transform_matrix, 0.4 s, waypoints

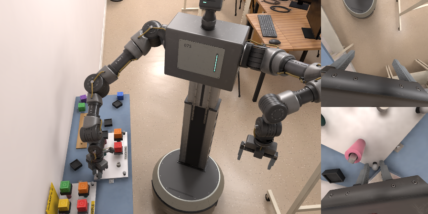R 589 -357 30, 15 -4 -99, 28 96 0, 30. L 465 351 371, 0 0 -100, 0 100 0, 110. Base. Camera 1271 253 1359, -67 -26 -70, -38 93 2
right matrix: -0.949 0.277 0.154 0.589 0.273 0.961 -0.043 -0.357 -0.160 0.001 -0.987 0.030; gripper: 0.030
left matrix: -1.000 0.000 -0.001 0.465 0.000 1.000 0.000 0.351 0.001 0.000 -1.000 0.371; gripper: 0.110
base: 0.000 0.000 0.000

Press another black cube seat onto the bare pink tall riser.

right matrix: -0.946 0.281 0.160 0.588 0.277 0.960 -0.044 -0.363 -0.166 0.003 -0.986 0.071
left matrix: -1.000 0.000 0.000 0.465 0.000 1.000 0.000 0.351 0.000 0.000 -1.000 0.371
